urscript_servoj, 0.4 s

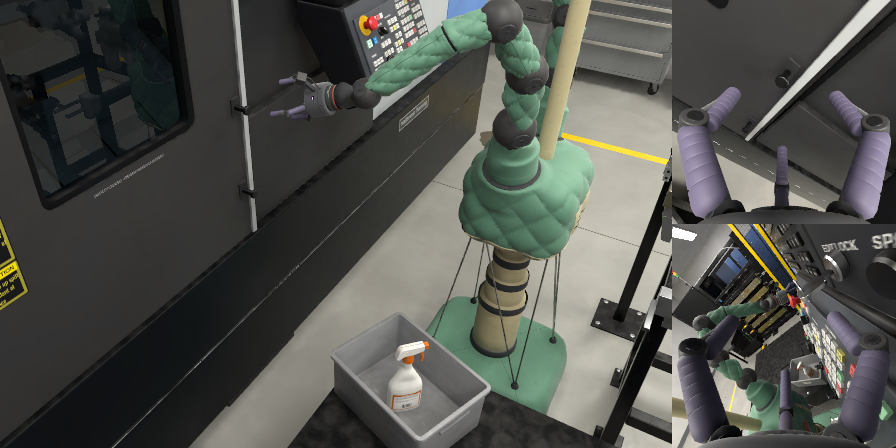R joints 9 1 13 89 66 88 83, 484 -116 1096, 10 99 -7, 99 -11 -13, 102. L joints 39 -7 18 105 115 26 96, 556 530 909, 94 16 -30, 34 -44 83, 102. Torso joints 276. Camera -350 1741 1649, 42 -69 -60, -85 -52 1
servoj([0.1648, 0.0220, 0.2211, 1.5453, 1.1517, 1.5309, 1.4425]) # right
rq_move(0) # right
servoj([0.6820, -0.1160, 0.3083, 1.8330, 2.0145, 0.4517, 1.6821]) # left
rq_move(0) # left
set_torso([0.276])

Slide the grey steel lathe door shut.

halt
